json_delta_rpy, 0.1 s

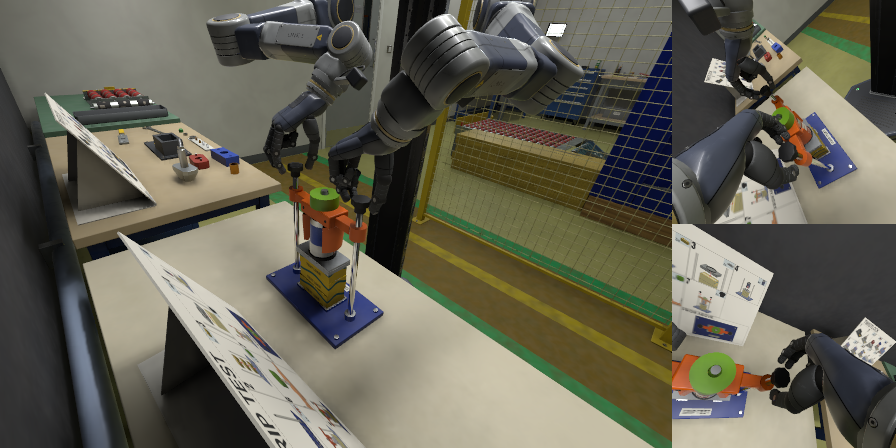R 479 -104 291, -1 0 -100, 69 -72 -1, 41, tips 15 19 124, 24 75 125, 6 75 126, -10 40 66, -21 40 59. L 562 67 290, 0 0 -100, 46 89 0, 41, tips 15 -19 124, 24 -75 125, 7 -75 126, -10 -41 66, -21 -39 59. Base. Camera 1007 198 517, -80 -31 -51, -39 92 5

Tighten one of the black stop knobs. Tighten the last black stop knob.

{"right": {"rotation": {"roll": 0.0, "pitch": 0.0, "yaw": 10.5}}, "left": {"rotation": {"roll": 0.1, "pitch": 0.0, "yaw": 10.5}}}
